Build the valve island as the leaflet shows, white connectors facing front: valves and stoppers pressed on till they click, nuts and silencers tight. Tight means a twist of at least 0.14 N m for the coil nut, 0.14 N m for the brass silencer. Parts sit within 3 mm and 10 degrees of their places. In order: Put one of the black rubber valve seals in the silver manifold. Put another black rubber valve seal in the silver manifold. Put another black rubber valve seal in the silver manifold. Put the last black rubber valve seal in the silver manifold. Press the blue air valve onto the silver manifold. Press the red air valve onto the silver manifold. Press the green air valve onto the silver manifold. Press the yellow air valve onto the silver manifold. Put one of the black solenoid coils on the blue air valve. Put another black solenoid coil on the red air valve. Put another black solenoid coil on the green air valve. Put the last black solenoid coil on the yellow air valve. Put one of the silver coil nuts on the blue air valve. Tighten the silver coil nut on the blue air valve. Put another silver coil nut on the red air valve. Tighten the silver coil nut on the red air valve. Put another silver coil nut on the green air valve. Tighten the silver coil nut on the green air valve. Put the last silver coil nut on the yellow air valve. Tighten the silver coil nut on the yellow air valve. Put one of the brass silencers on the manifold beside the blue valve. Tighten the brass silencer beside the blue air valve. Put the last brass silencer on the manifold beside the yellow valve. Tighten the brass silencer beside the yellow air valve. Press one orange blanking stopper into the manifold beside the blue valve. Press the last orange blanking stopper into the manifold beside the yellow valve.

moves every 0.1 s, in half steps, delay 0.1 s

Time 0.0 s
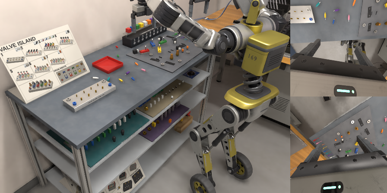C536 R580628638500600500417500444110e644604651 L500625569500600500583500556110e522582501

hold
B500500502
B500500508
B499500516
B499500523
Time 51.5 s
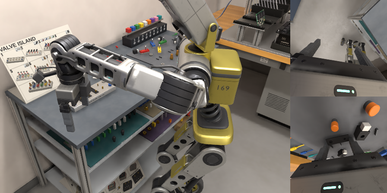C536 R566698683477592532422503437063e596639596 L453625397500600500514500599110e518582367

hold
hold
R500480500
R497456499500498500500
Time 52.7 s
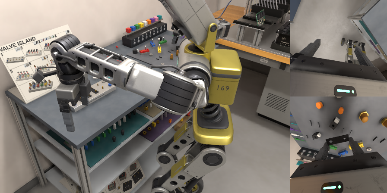C536 R546681660482594529489527404063e605630592 L453625397500600500514500599110e518582367

R426500419508422473500
R426500419508422473500
R428502420508424473500
R428500420507424475500e467486525
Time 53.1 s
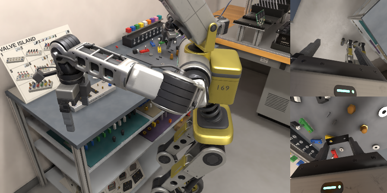C536 R532681644486595527543530415063e603628593 L453625397500600500514500599110e518582367

R427500421505422476500e462492527
R427500421505422476500e453490531
R426500419505422476500e438490533
R428502420503422477500e432494534
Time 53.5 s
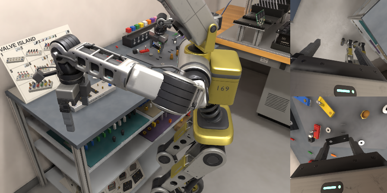C536 R514681623490597523591519464063e591625601 L453625397500600500514500599110e518582367

R427500422503424477500e425494534
R427498422501424478500e417498529
R426498423502422480500
R425502421500420480500
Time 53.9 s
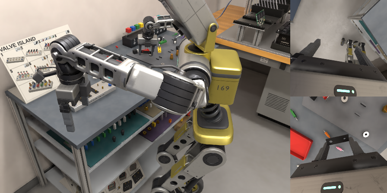C536 R498680606493598521597502523063e573624607 L453625397500600500514500599110e518582367

R428504418499422478500
R430502419500422480500
R431502421498422481500
R432502423497422482500
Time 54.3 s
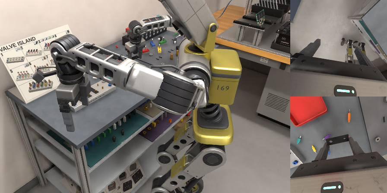C536 R483681588498598518566488574063e549623608 L453625397500600500514500599110e518582367

R429504422497420484500
R428504418497420484500e392494472
R428500418495420483500e395492463
R427496421496420485500e403496452
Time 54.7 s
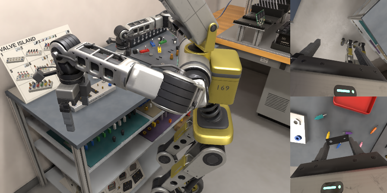C536 R469682572501599515517485597063e532623604 L453625397500600500514500599110e518582367

R428498418494420485500e407500446
R430500417494420485500e409500439
R430502417492420486500e417502433
R433506424493424488500e427504431
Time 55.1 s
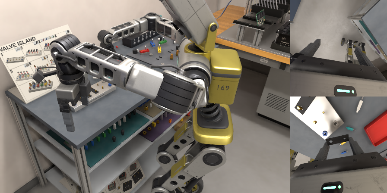C536 R453681554505599513456491589063e510623592 L453625397500600500514500599110e518581367

R450524445494444492500e448508444
R469542470496466495500
R486542488497484499500
R497528497
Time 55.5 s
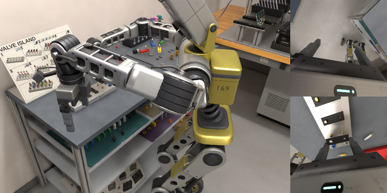C536 R444688543507599511426498567063e498625579 L453625397500600500514500599110e518582367

R502514499
R503504501500500500500
R501500502
hold
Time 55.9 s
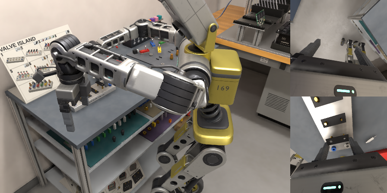C536 R444690543507599511425498566063e498627579 L453625397500600500514500599110e518582367

R500500500
R500508500504498498500
R499514503507496497500
R499518503
R500516500
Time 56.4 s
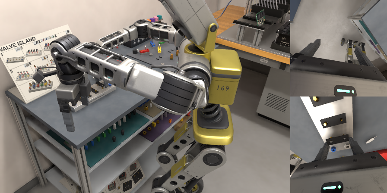C536 R443692543508599514424497565063e497627577 L453625397500600500514500599110e518582367

hold
R500514500
hold
hold
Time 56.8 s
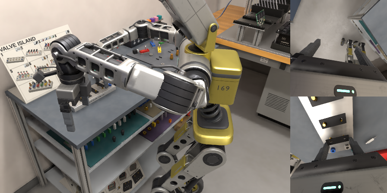C536 R443693543507599514424496565063e497628577 L453625397500600500514500599110e518582367

R502502499
R502496499
hold
R498500501
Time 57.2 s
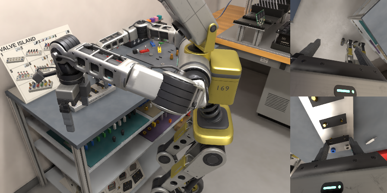C536 R444693543508599514424497565063e497628577 L453625397500600500514500599110e518582367

R497508499
R497512499
hold
hold
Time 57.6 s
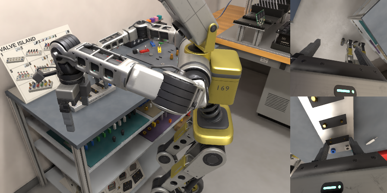C536 R443694543508599514424497565063e497628577 L453625397500600500514500599110e518582367

hold
R501500502
R501496502500502500514
R501496502500502500511
hold
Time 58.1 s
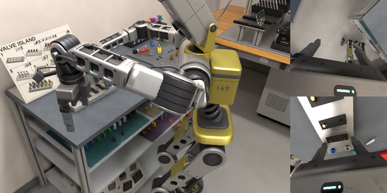C536 R443693543508599514424497565077e497628577 L453625397500600500514500599110e518582367

hold
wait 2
R499478498
R501456502
R511438521502510504500
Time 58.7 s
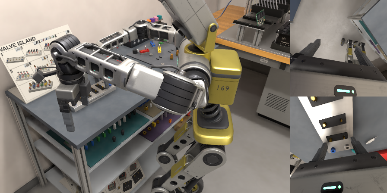C536 R443690543508599514424497565074e497626578 L453625397500600500514500599110e518582367

R527434547504522505462
R542458573505534507500
R551488589504542509500
R553500599504544509500
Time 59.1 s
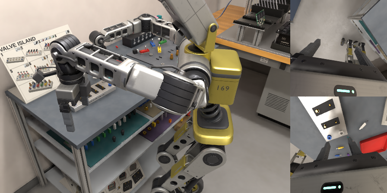C536 R449679553506599515436492576041e504621586 L453625397500600500514500599110e518582367

R554498601504544509500
R554496601504544509500
R554496601504544509500
R553500599505544511500
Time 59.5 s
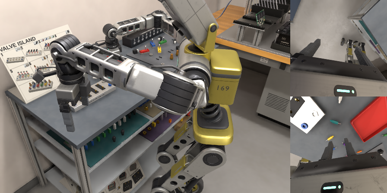C536 R462679578503599516470486594036e527622602 L453625397500600500514500599110e518582367

R553502597505546511500
R554502594504546509500
R554500594504544509500
R553498597505544511500
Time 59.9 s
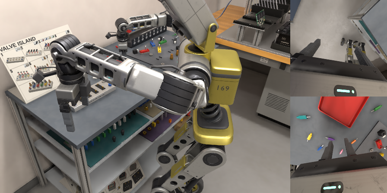C536 R472679597501598518501482598036e541623607 L453625397500600500514500599110e518582367

R552498600503544512500
R552498600503544512500
R552498600503544512500
R552498600503544512500
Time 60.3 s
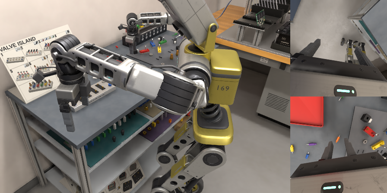C536 R484678619499598520536482592036e556623609 L453625397500600500514500599110e518582367

R553498597501544513500
R554496596501544513500
R555494598503544512500
R555494598501542513500
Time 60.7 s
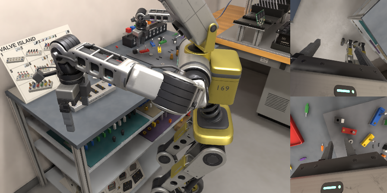C536 R495678641497598521566486574036e566623608 L453625397500600500514500599110e518582367

R554496596502544514500
R553498597502544514500
R550500596501542513500
R541508580500534511500
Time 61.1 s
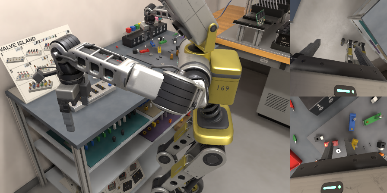C536 R509677666494597523590495544036e568623608 L453625397500600500514500599110e518582367

R532518558501526508500
R518524531502514504500
R504524509
R498514501
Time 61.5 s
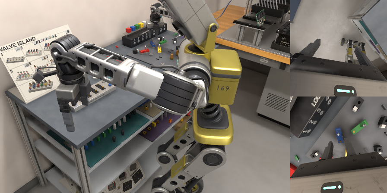C536 R514681676493597524596500528036e565624609 L453625397500600500514500599110e518582367

hold
hold
hold
hold
R502516504
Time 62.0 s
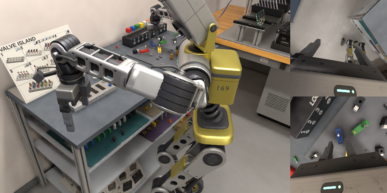C536 R514682676493597525596500529036e565624609 L453625397500600500514500599110e518582367

R503532507500502500500
R499548513
R498558516
R497548512
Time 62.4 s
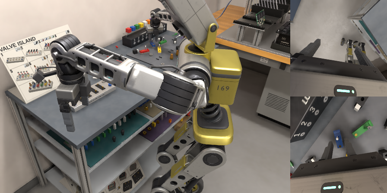C536 R514692679493597524596500528036e560625609 L453625397500600500514500599110e518582367

R499528507
R499512503
R501504502
hold
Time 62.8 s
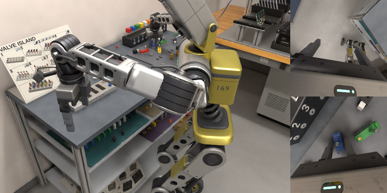C536 R514696680493597525596500528036e558627609 L453625397500600500514500599110e518582367

hold
R500500500500500500480
hold
hold
hold
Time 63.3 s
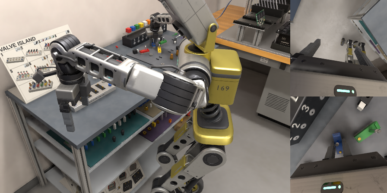C536 R514696680493597525596500528022e558627609 L453625397500600500514500599110e518582367

hold
R500500500500500500494
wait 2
R499480498
R499456498
R501428502
R499410498
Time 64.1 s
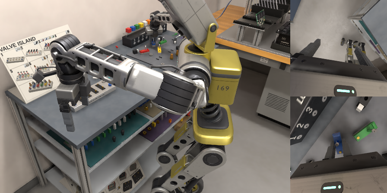C536 R514690680493597525596500528021e560625609 L453625397500600500514500599110e518582367

R492408482500498500500
R479422461500496500500
R460456437500494500500
R447488416498492501500
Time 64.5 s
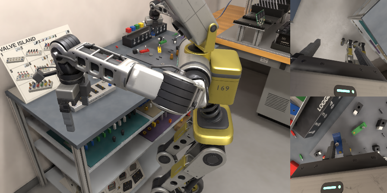C536 R511671674492597525595500530021e566623608 L453625397500600500514500599110e518582367

R445504408498490501500
R444508406498490501500
R444508406497490499500
R443508407497490499500
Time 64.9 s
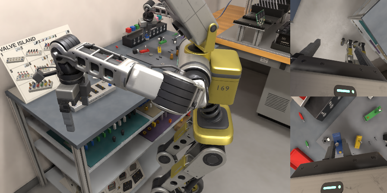C536 R501671657491597524593500536021e568622608 L453625397500600500514500599110e518582367

R440508406498490501500
R440508406498492501500
R442506405499492498500
R444504404499490498500
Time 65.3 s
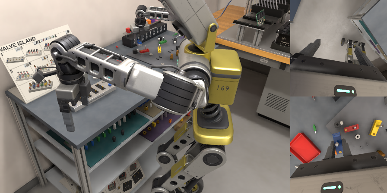C536 R488673636489597523591500542021e564623609 L453625397500600500514500599110e518582367

R446502404498490501500
R446502404498490501500e450498500 Le502500499
R444502406500490500500
R443500409500492500500
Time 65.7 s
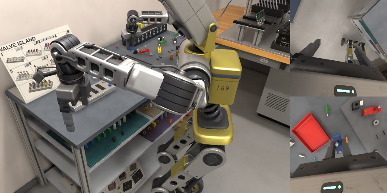C536 R474674611488597522587500550021e551623608 L453625397500600500514500599110e518582367

R445506408500492500500
R446506410500490500500
R447506412498490501500
R447504412498490501500e427500477
